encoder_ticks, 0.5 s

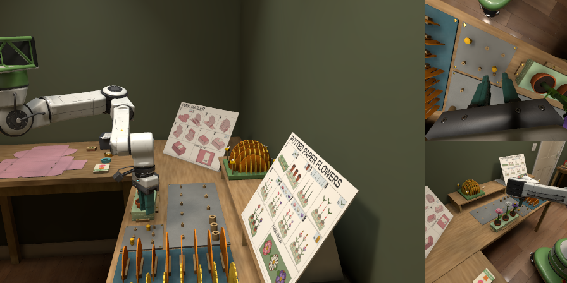R joints 22 93 107 127 98 75 61, 434 -418 866, 0 0 -100, 52 85 0, 27. Torso joints 374. Base. Camera -579 -1016 1445, 90 32 -29, 33 -94 -1
2303,3101,3265,3498,3167,2903,2740,27,374,0,0,2048

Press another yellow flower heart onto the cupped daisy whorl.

2320,3066,3317,3473,3223,2877,2806,27,374,0,0,2048
